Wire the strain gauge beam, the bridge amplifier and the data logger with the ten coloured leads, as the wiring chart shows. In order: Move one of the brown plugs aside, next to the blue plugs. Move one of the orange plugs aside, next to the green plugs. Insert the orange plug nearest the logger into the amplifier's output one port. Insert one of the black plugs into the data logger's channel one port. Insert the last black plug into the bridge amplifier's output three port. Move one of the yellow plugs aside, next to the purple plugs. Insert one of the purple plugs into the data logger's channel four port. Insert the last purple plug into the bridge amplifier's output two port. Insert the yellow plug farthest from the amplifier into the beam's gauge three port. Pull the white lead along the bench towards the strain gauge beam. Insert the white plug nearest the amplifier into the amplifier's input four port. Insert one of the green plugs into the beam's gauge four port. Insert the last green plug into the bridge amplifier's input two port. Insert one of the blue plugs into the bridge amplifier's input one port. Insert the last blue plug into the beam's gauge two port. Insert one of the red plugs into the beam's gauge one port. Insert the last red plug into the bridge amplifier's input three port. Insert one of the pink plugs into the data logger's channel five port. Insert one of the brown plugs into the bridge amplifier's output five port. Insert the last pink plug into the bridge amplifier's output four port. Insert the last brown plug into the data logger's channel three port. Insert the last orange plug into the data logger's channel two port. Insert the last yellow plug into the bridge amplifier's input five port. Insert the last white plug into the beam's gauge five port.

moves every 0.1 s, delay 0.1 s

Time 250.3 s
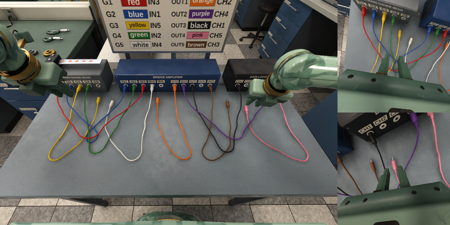C553 R581605338508594532598499479023e626530272 L422581326502594534600498500023e369536260 E500553

R502526504
R501517503
R500510502
R500504501500500500500
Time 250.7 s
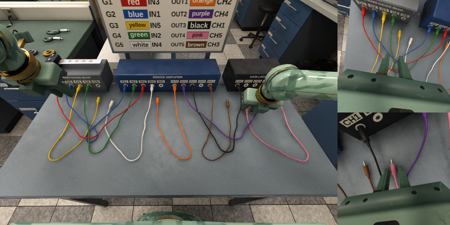C553 R581615340507594533598499480023e625535275 L422581326502594534600498500023e369536260 E500553

hold
hold
R500500500500500500477
hold
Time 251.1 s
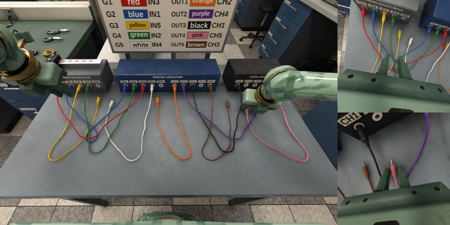C553 R581615341507594533598499480023e625535275 L422581326502594534600498500023e369536260 E500553

hold
hold
R500498499
R500493498
R499486496
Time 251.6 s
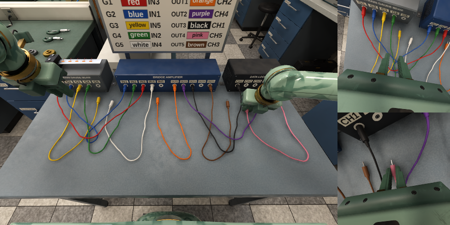C553 R581615340507594533598499480012e624535275 L422581326502594534600498500023e369536260 E500553

R498475494
R497466493500499500500e505484492
R493463493500497500500e503482493
R486466495499496499500
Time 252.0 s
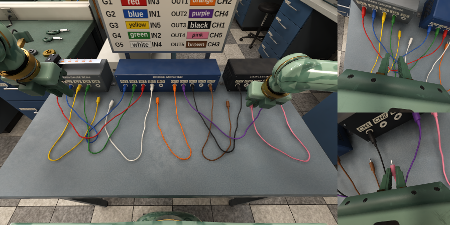C553 R580603338507594533598500481012e626531272 L422580326502594534600498500023e369536260 E500553

R474477501499496499500
R463489507500496500500
R454496513500496500500
R449499515500495500500
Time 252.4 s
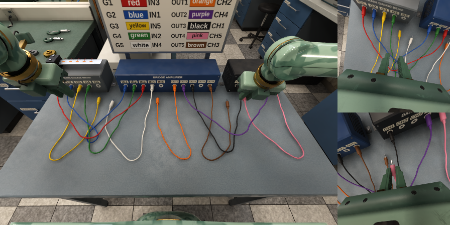C553 R568596340506594533599499487012e622526277 L422581326502594534600498500023e369537260 E500553

R447498515500494501500
R448498515501495501500e462495530
R454503514501495501500e463498526
R463509512500496500500
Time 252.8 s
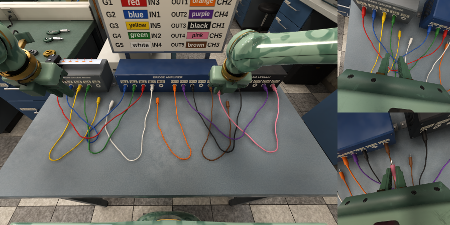C553 R545596346503594533600499494012e606524292 L422581326502594534600498500023e369536260 E500553

R478516511500496500500
R490522511501497501500
R497521513501498501500
R500515515
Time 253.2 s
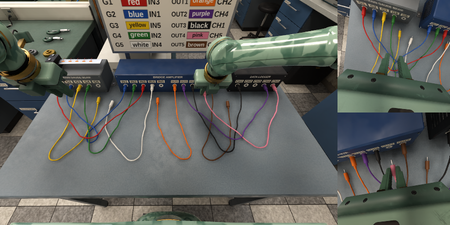C553 R537603351501594533600499499012e596528299 L422581326502594534600498500023e369536260 E500553

R501508512
R501503509
hold
hold
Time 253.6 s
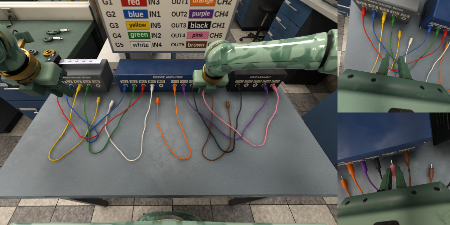C553 R537606356501594534600499500012e594531300 L422581326502594534600498500023e369536260 E500553

hold
R501500504499500500500
R501500508498500500500
R500500511
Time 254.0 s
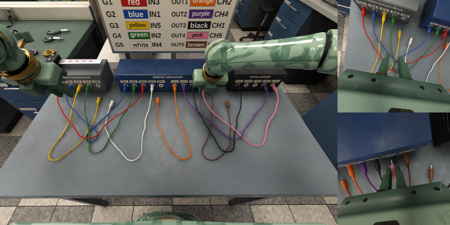C553 R537607358501594533600499500012e594532300 L422581326502594534600498500023e369537260 E500553

R500500512
R501499513
R501500514
R501500511
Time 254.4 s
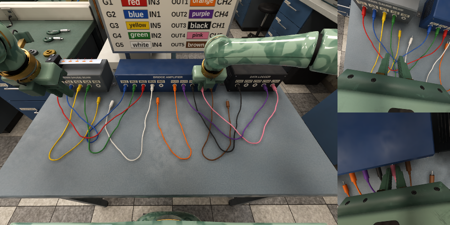C553 R537607362501595531600499500012e591533302 L422581326502594534600498500023e369537260 E500553

hold
R502500501
R502500498
hold
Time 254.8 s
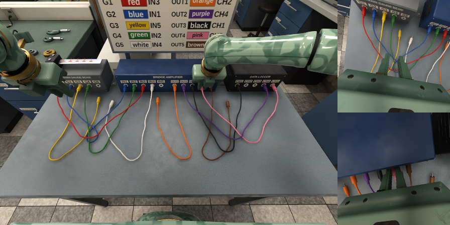C553 R537607363501595532600499500012e590533302 L422581326502594534600498500023e369537260 E500553

R501499498
R501499498
hold
R501499498500500500514
R501499498500500500511
hold
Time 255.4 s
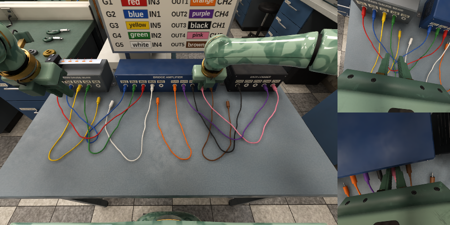C553 R537607363501595532600499500021e591533301 L422581326502594534600498500023e369536260 E500553

hold
R500499499
R500494497
R500488494500501500500
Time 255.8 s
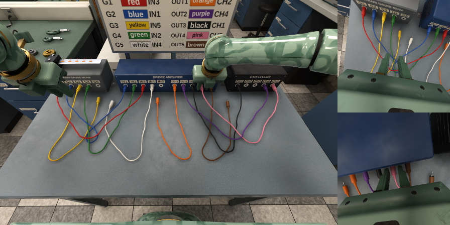C553 R537606362501595532600499500023e591533301 L422581326502594534600498500023e369536260 E500553

R503480490500502500500
R509475485500502500500
R521479479500504500500
R534487474501506500500
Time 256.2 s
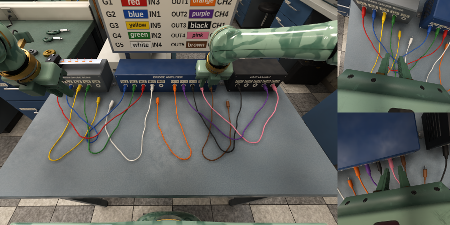C553 R540598357501595532600499498023e595528299 L422581326502594534600498500023e369536260 E500553

R541495473501507500500
R541500475500506500500
R535504480500505499500e526498479
R527505486500505499500
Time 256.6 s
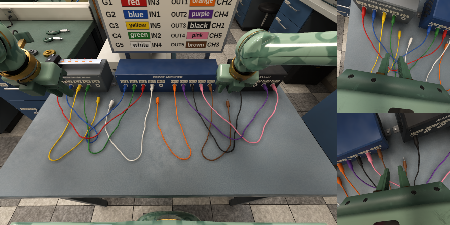C553 R556596347504594534599500489023e610525289 L422581326502594534600498500023e368537260 E500553

R518505492
R511503496499502500500
R506501498
hold
